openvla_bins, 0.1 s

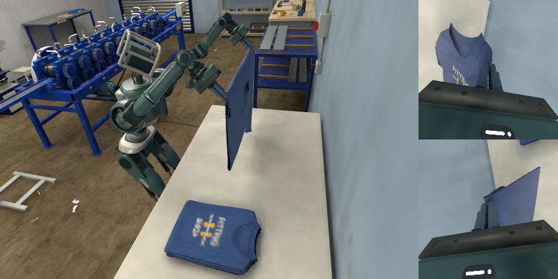R 60 -167 1051, 72 65 23, -63 49 60, 4. L 236 -522 1534, 72 65 23, 64 -49 -59, 4. Base. Camera 1817, -7 -81 -58

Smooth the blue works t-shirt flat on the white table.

128 128 128 128 128 128 2 128 128 128 128 128 128 0 128 128 128
